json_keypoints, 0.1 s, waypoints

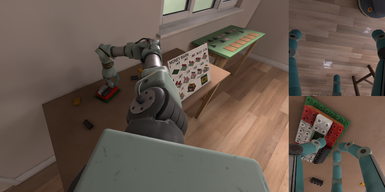R 385 -634 851, 0 0 -100, -94 33 0, 22, tips 0 -33 146, 10 5 146, -10 6 146. L 51 607 1086, 0 0 -100, 0 -100 0, 142, tips 0 82 147, 71 -41 147, -71 -41 147. Base. Head -78 47. Camera 41 -78 1402, 14 -66 -73, -98 -21 0
{"right": {"points": [385.2, -633.1, 970.7, 404.9, -640.5, 850.7, 365.4, -626.8, 850.7], "thumb": [0.0, -33.4, 146.2], "index": [10.2, 5.3, 146.2], "middle": [-10.2, 5.7, 146.4]}, "left": {"points": [51.2, 606.5, 1205.7, 50.8, 525.5, 1085.7, 51.1, 687.6, 1085.7], "thumb": [0.0, 82.0, 146.6], "index": [71.1, -41.0, 146.5], "middle": [-71.1, -41.0, 146.5]}, "base": [0.0, 0.0, 0.000], "head": [-1.357, 0.824]}

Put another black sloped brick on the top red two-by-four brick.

{"right": {"points": [399.6, -575.5, 997.7, 426.7, -595.6, 877.7, 372.4, -555.1, 877.7], "thumb": [0.0, -31.4, 146.2], "index": [27.2, 15.8, 146.2], "middle": [-27.2, 15.7, 146.4]}, "left": {"points": [51.9, 607.2, 1205.3, 51.6, 526.1, 1085.4, 51.9, 688.2, 1085.3]}, "base": [0.5, 0.3, -0.001], "head": [-1.352, 0.824]}
